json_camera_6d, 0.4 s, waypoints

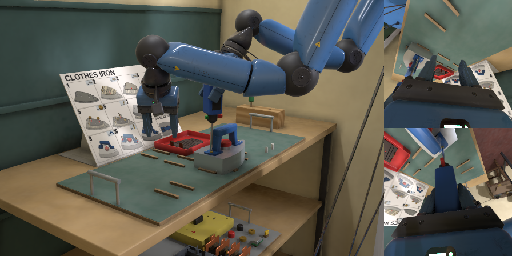R 47 -89 1116, -48 88 0, 43 24 -87, 46. L -76 6 1037, 4 77 64, -99 -4 11, 55. Base. Camera 427, 1 -97 -26
{"right": {"position": [0.047, -0.089, 1.116], "rotation": [0.763, 0.421, 0.490, 0.428, 0.239, -0.872], "gripper": 0.046}, "left": {"position": [-0.076, 0.006, 1.037], "rotation": [-0.106, 0.638, -0.762, -0.993, -0.035, 0.109], "gripper": 0.055}, "base": [0.000, 0.000, 0.000]}

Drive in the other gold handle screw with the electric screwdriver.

{"right": {"position": [0.047, -0.078, 1.119], "rotation": [0.765, 0.422, 0.487, 0.429, 0.232, -0.873], "gripper": 0.036}, "left": {"position": [-0.078, 0.007, 1.038], "rotation": [-0.105, 0.638, -0.762, -0.993, -0.033, 0.109], "gripper": 0.055}, "base": [0.000, 0.000, 0.000]}
